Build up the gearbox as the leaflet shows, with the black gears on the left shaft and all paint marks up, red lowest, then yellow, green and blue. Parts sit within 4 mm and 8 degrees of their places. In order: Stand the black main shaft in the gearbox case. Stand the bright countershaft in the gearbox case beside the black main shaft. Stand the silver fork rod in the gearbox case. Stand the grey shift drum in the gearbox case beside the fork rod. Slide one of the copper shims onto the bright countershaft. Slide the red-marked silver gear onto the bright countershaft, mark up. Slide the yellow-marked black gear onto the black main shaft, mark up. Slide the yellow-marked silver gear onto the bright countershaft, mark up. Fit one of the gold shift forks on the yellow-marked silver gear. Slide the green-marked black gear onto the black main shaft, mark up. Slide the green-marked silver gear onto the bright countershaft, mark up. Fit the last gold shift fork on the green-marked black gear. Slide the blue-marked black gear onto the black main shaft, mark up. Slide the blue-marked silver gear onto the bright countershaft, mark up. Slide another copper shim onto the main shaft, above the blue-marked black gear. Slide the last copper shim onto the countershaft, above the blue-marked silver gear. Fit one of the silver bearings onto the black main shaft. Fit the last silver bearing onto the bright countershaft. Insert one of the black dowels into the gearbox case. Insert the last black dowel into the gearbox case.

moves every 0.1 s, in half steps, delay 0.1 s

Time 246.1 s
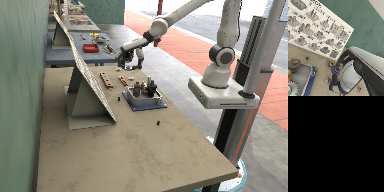C527 R492605532493600499400493495022t524537655i524597657m509564589r486560580l469559572e615489549

R554482454501512497500
R556482452499512498500
R564480445500512500500
R576476437500514500500
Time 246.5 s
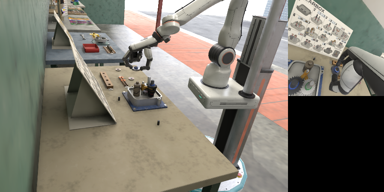C527 R502602525492600500400492503022t524537655i524597657m509564589r486560580l469559572e626489551

R576482437500516500500
R568494444501514497500
R547512459501508496500
R523526480
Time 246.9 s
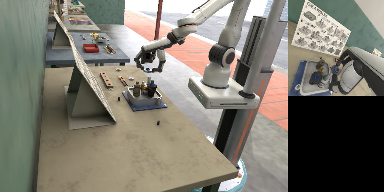C527 R518598511490599502402489515022t524537655i524597657m509564589r486560580l469559572e635490558

R508524493499500496500
hold
R502502499499500498500
R501500502
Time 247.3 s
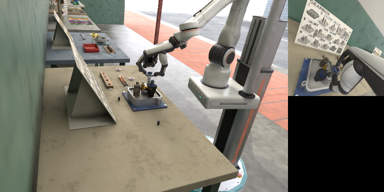C527 R520602509491600502402491516022t524537655i524597657m509564589r486560580l469559572e633490557

hold
hold
hold
R499498503
hold
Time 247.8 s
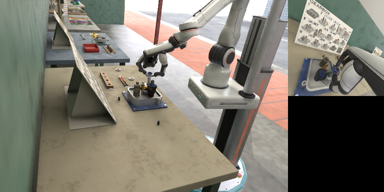C527 R520602509492600502402491516022t524537655i524597657m509564589r486560580l469559572e633489557

hold
hold
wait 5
R501502502503500501500
R501504502505500503500
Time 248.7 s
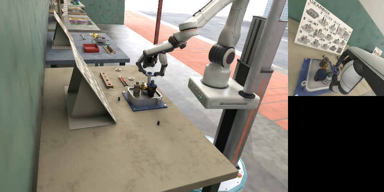C527 R520602509492600502402491516022t524537655i524597657m509564589r486560580l469559572e633489557

R502506499505498503500
R502506499504498501500
R501510502
R501516502
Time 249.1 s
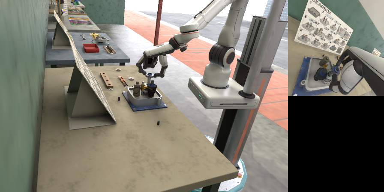C527 R520604509490599506402490515022t524537655i524597657m509564589r486560580l469559572e631489557

R501524502
R501528502
R499528503
R501524502
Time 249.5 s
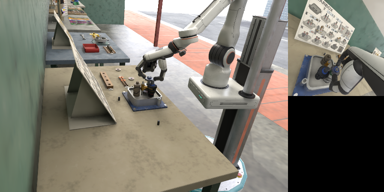C527 R520609510491599506402490515022t524537655i524597657m509564589r486560580l469559572e628489555

R501518502
R501516502
hold
hold
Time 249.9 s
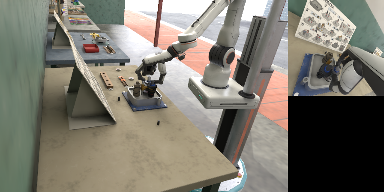C527 R520613510491599506402490515022t524537655i524597657m509564589r486560580l469559572e625489552

hold
R501500502t502513495i502486494
Rt501505499i501495499
Rt500499500i500501500
Rt499498500
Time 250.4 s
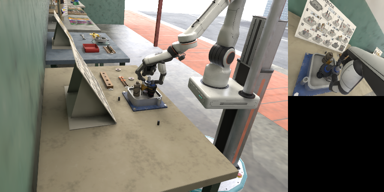C527 R520613510490599506402490515022t524537655i524597657m509564589r486560580l469559572e625489552

Rt499497500i499502500
Rt499497500i499503500
Rt499496503i499506502m500499502r500499502l500499502
Rt499497502m500499508r501496504l500500504
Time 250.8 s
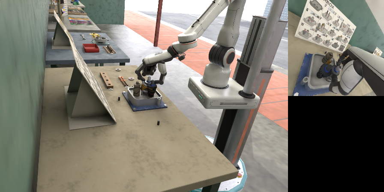C527 R520613510490599506402490515025t523535655i524598657m509564589r486560580l469559572e625489552

Rt500498501i500502501m500499508r500498508l500499505
Rm500500509r500499506l501497508
Ri500499499m500499508r500500505
R501488502m500499507r500500503l501499503
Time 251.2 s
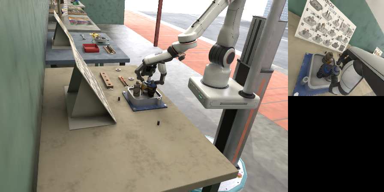C527 R520614510490599506402490515030t523531657i523603659m509563597r486557586l469558577e625489552

R501474502r500500503l501500503
R496456506499496498500r500500503
R491446511496490495500m500500501r500500503
R487440519496486493500r500500503
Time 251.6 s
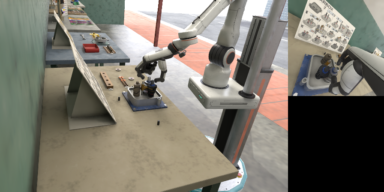C527 R519609510491599506401490513030t523531656i523602658m509562605r486557591l470556583e629489555

R484440522497482491500
R482446521497482491500
R483458518496484493500
R488478515496486495500
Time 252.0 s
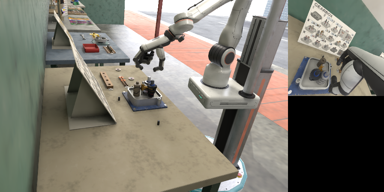C527 R517598513496600502400496503030t523531656i523602658m509562605r486557594l470556584e636490557

R493498511499490496500
R496510508
hold
hold
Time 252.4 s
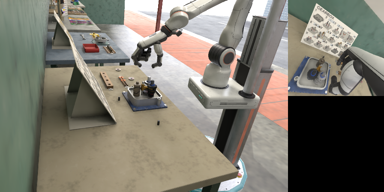C527 R515595516500600500400500494030t523531656i523603658m509562605r486557594l470556584e637490555

hold
B500503500
B498511500
B496522500
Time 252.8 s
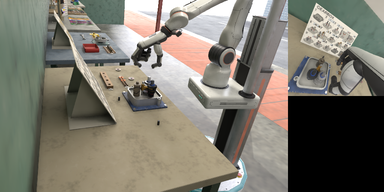C527 R515595516500600500400500494030t523531656i523603658m509562605r486557594l470556584e637490555

B494533500
B492543501
B490552501
B489559500
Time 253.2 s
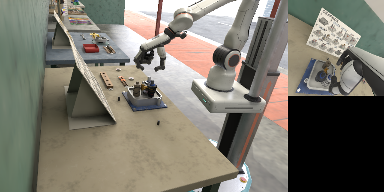C527 R519595503500600500400500494030t523531656i523603658m509562605r486557594l470556584e641490542

B489562500
B488564501
B488565501
B489562501
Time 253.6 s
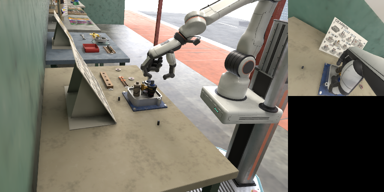C527 R528595477500600500400500494030t523531656i523603658m509562605r486557594l470556584e650490517

B490557500
B491550500
B492542501
B494534501
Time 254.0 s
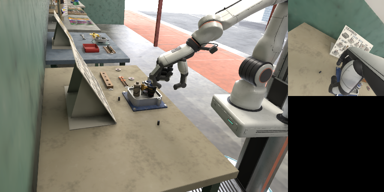C527 R537595453500600501400500494030t523531656i523603658m509562605r486557594l470556584e658490493

B496522500
B498510500
hold
hold
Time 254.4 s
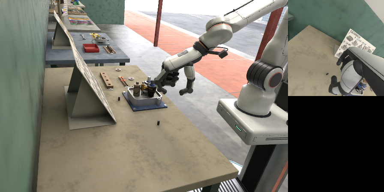C527 R540595443500600501400500494030t523531656i523603658m509562605r486557594l470556584e662490483

hold
hold
R497478509t501504498i501495498
R491460522500498500500
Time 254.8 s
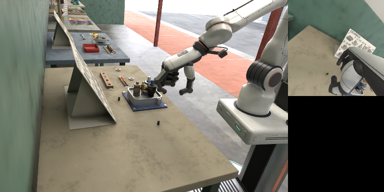C527 R540595443500600500400500494030t523531656i523603658m509562605r486557594l470556584e662490483

R477462550500496500500t501504499
R464478575500496500500i500495500
R454496589500494500500t500505500i500495500
R452512596501494502500
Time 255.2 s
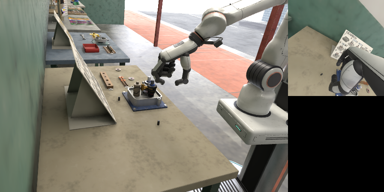C527 R535588452500600500400500492023t524536655i524597656m509562605r486557594l470556584e663490481

R452520596503494501500t500504500
R455524597503494501500t500499500i500499500
R454526596503494501500t500503498i501495498m500500497r500500497l500500498
R454528596503494501500t500501500i500499500m499500500r499500500l500500501
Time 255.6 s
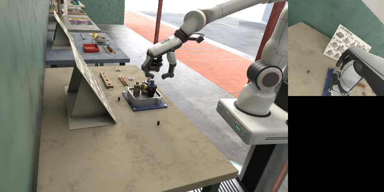C527 R525592472500600499401500486017t524540655i524594656m509562605r486557594l470556584e652489477

R454528596503494501500t501503499i501496499m500500499r500500499l500500499
R454526596501494502500t500500501i499502501m500500502r500500502l501500501
R455526593501494504500
R457526592503494503500r500500501
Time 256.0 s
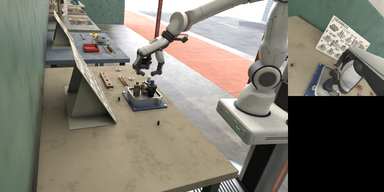C527 R515597493500600499402500481013t524542654i525591656m509562604r486557593l470556584e636489481

R457526592503494501500
R455524593503494501500
R455524591501494502500
R455524591501494502500
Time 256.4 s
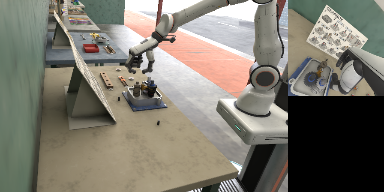C527 R505603513500600499403500476015t524541655i524593656m509562605r486557594l470556584e621493489

R457526592501496502500
R455526593501496502500
R457526591501494504500
R457530591503494503500
